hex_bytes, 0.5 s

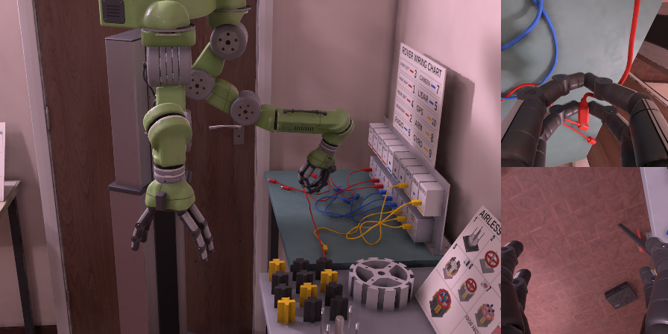R -153 622 1141, 0 100 0, 96 0 -29, 126, tips 18 -74 147, 18 74 147, -18 74 147, -18 -74 147. L 205 851 1982, -36 93 7, -90 -32 -30, 0, tips 18 4 145, 18 -5 145, -18 -12 146, -18 10 146. Base. Camera 918, 0 37 93, 100 -1 0

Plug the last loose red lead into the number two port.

8008008008008008000008008008008008008008008008008008008004F77E78497727D0C54FFF800800800800800800800800800800800800800800800
